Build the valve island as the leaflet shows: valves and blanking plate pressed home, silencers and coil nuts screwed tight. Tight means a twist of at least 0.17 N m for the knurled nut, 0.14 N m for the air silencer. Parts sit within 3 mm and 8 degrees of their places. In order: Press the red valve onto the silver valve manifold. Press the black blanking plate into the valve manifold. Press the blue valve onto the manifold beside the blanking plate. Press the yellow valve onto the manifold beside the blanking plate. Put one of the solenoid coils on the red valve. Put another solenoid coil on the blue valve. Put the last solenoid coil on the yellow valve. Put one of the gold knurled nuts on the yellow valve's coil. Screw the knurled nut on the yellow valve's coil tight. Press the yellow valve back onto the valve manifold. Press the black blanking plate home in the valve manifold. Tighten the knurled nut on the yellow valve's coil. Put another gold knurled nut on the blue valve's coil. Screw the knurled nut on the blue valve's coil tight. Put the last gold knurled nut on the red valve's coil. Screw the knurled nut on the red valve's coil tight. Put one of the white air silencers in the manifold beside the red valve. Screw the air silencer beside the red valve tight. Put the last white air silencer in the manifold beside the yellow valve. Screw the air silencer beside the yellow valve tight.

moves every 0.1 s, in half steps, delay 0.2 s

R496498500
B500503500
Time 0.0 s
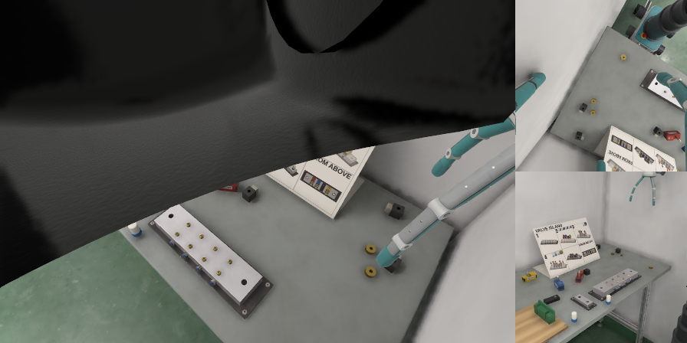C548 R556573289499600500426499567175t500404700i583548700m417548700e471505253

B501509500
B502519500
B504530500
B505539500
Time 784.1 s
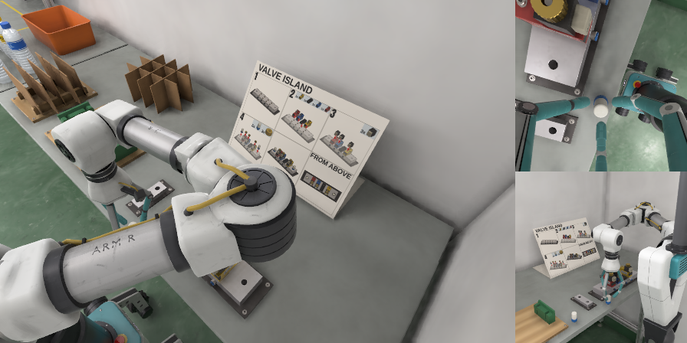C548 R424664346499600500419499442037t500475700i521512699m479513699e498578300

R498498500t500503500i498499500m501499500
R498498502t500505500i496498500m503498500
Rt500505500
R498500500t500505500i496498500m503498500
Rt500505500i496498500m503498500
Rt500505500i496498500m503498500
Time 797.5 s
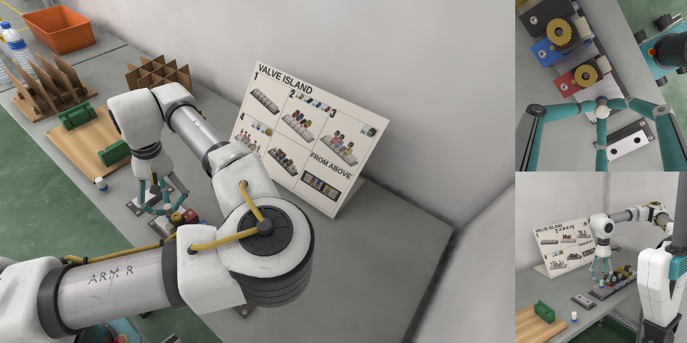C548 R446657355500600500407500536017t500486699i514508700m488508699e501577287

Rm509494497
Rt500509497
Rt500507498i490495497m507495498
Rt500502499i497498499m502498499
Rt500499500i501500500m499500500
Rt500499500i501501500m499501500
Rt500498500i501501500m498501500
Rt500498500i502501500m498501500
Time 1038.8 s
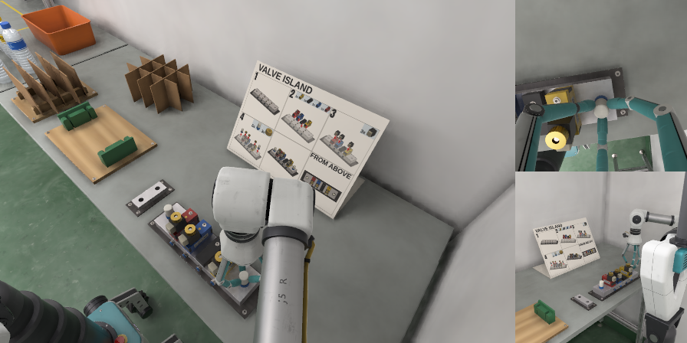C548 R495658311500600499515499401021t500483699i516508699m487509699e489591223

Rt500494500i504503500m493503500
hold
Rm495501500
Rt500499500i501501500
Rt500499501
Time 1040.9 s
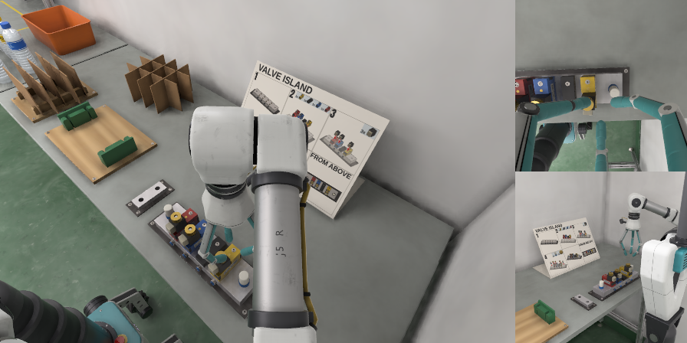C548 R487632319500600499532499405034t500476700i520511699m480511699e497590239

R448480543500474500500e514470545
R464488529500482500500
R479496514
hold
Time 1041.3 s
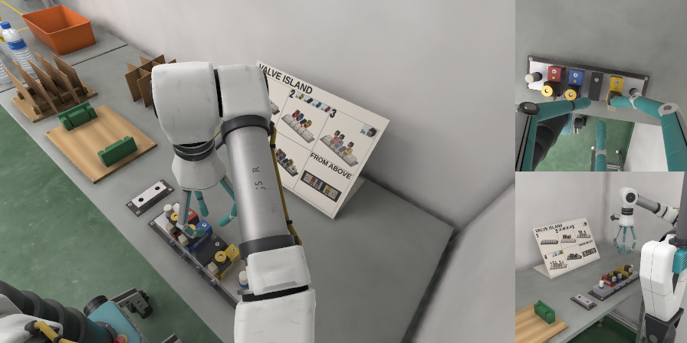C548 R476627328501600499549499413034t500476700i520511699m480511699e500585251

hold
hold
R498490500t500498500i502501500m498501500e501506494
R498484500t500493500i507504500m493504500
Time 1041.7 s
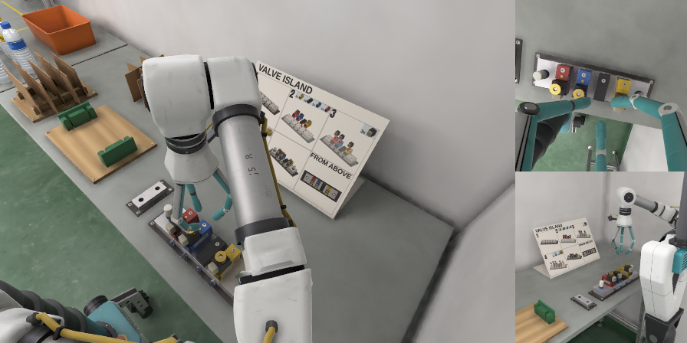C548 R475627329500600499551499414034t500476700i520511699m480511699e500585251

R496474500t500488500i511507500m489507500e500490496
R496466500t500485500i514508500m486508500
R494462499t500484500i515509500m485508500e497468492
R494464499t500483500i515509500m485508500e499468490
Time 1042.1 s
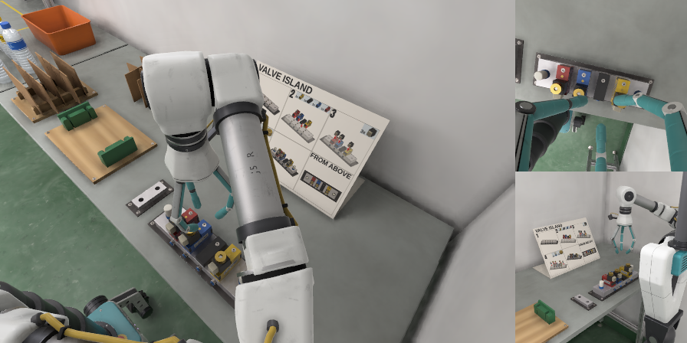C548 R475624329500600499551499414054t500466700i529517699m471517699e501584252

R498462500t500483500i515509500m485509500
R496462500t500483500i515509500m485509500e497474492
R496462500t500487500i512507500m488507500
R494468499
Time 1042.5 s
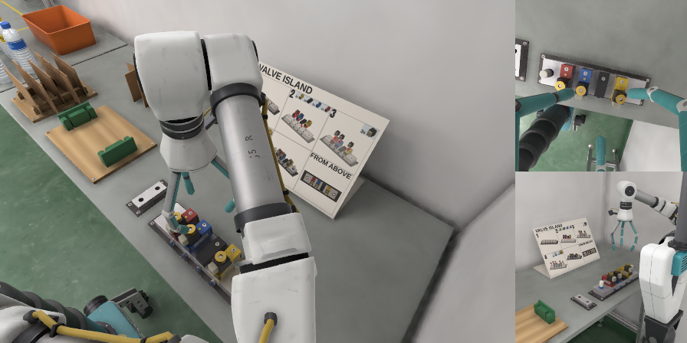C548 R475618329500600499551499414099t500443700i548528699m452528699e501578253

R496476500
R498478502
hold
R496490500
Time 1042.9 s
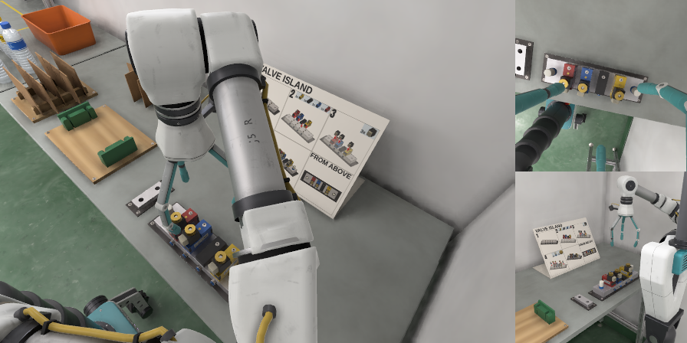C548 R475613329500600499551499414120t500434700i558533699m443533699e501576254

hold
hold
hold
hold
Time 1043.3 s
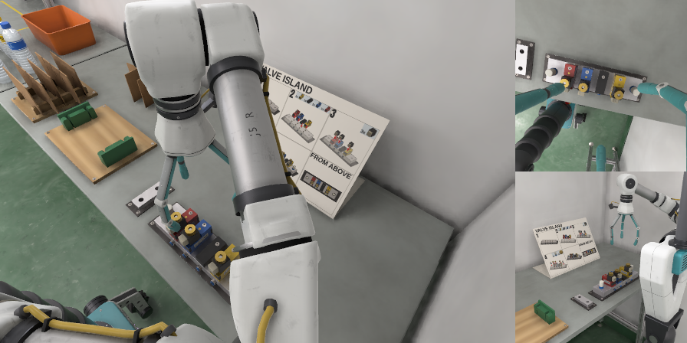C548 R475611329500600499551499414120t500434700i558533699m443533699e501575254

hold
hold
hold
hold
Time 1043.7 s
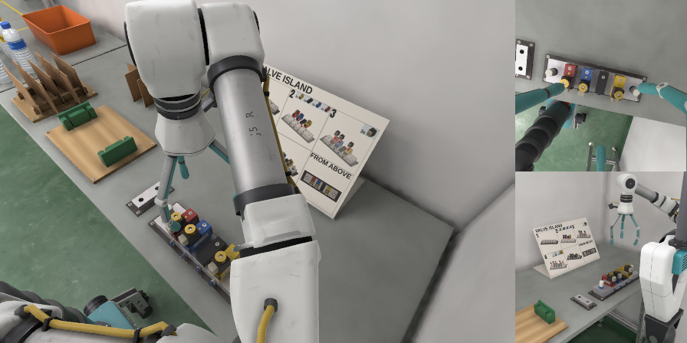C548 R475611329500600499551499414120t500434700i558533699m443533699e501575254

hold
hold
hold
hold
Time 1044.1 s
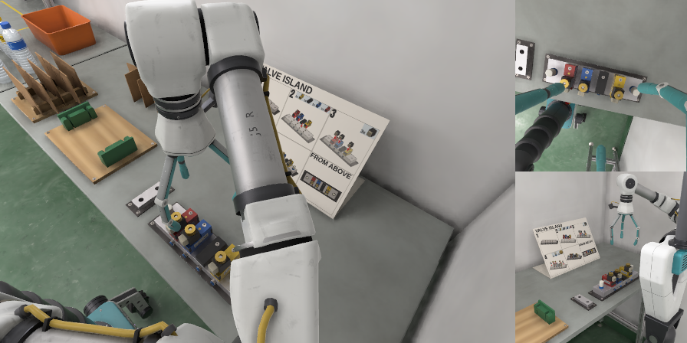C548 R475611329500600499551499414120t500434700i558533699m443533699e501575254

done
